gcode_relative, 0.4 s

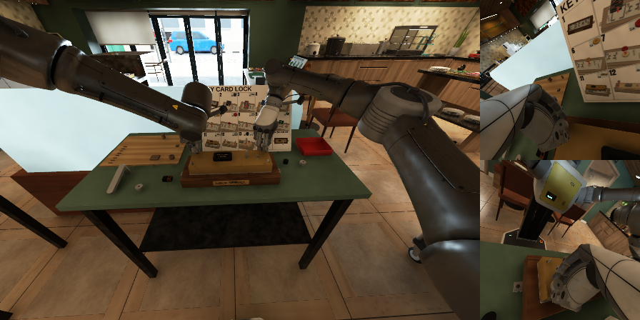R 657 -132 102, 0 0 -100, -80 60 0, 16, tips 16 33 134, 26 66 135, 7 65 135, -11 47 60. L 661 138 102, 0 0 -100, -78 -63 0, 16, tips 16 -33 133, 25 -66 135, 6 -66 135, -11 -47 60. Base. Camera 142 -5 443, 79 -4 -62, -6 -100 0

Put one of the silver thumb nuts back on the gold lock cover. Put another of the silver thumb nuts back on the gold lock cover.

T1 G91 G1 X1.8 Y-1.2 Z-1.4 A0.0 B0.0 C0.0 S1.1
T2 G91 G1 X-1.3 Y1.2 Z-1.9 A0.0 B0.0 C0.0 S1.6
T2 M100 (thumb) -1.0 0.1 -0.2
